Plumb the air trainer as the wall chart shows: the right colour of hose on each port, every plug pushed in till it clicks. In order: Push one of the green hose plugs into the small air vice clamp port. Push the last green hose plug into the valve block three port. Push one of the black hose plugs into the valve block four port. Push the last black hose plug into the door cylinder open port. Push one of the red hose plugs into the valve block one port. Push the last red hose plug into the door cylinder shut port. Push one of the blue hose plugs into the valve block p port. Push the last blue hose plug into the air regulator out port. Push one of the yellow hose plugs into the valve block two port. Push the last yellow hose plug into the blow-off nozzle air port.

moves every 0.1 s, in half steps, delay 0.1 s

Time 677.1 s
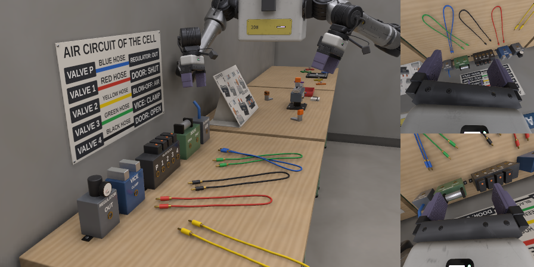C519 R496567594507597478452484414094e488563675 L603549557465594498438476425094e683530603

hold
R498486495497500501500e491490496
R494466484494500504500e476474489
R488444474489500504500e462458482
R488432470487500505500e452446480
R499502502500500500500
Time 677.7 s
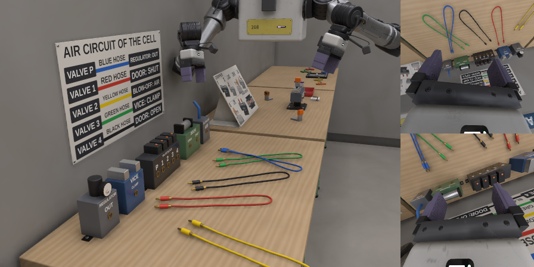C519 R495562591505597475452480414094e485559673 L603549557465594498438476425094e683530603

hold
R500500500
hold
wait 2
R499496497
R501486489496500500500e492488494
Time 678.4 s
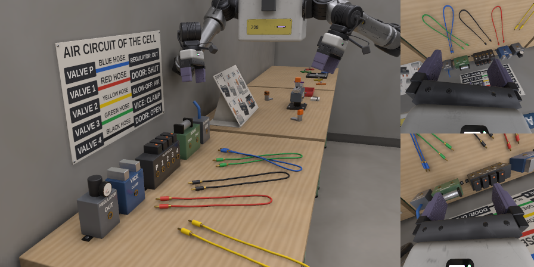C519 R495562591505597475452480414094e485559673 L603549557465594498438476425094e683530603

R504470478490498502500e481476489
R504450469486498502500e470460484
R497430459480498504500e461446479
R489498499500500500500
hold
